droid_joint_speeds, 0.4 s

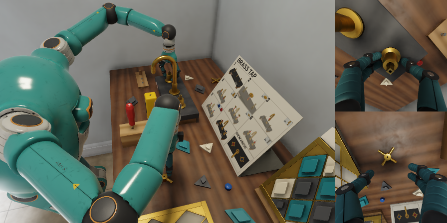R joints 87 76 -57 120 93 -93 -16, 431 -229 97, 0 0 -100, 17 98 0, 75, tips 0 -47 145, 12 45 146, -12 46 146. L joints 114 74 -98 88 -75 76 164, 552 310 92, 0 0 -100, -63 78 0, 42, tips 0 31 146, 12 -29 147, -12 -29 147. Torso joints 425. Base. Camera 348 -658 692, 15 74 -65, 98 -21 -2

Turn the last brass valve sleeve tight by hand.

[0.00, 0.00, 0.00, 0.00, 0.00, 0.00, 0.00, 0.40, 0.000, 0.000, 0.000, 0.000, 0.000, 0.000, 0.000, 0.000, 0.000, -0.01, 0.00, 0.00, -0.01, 0.01, 0.00, -0.01, 0.74, 0.000, -0.014, 0.000, 0.000, 0.013, 0.000, 0.000, 0.013, 0.000, 0.000, 0.000, 0.000, 0.000]
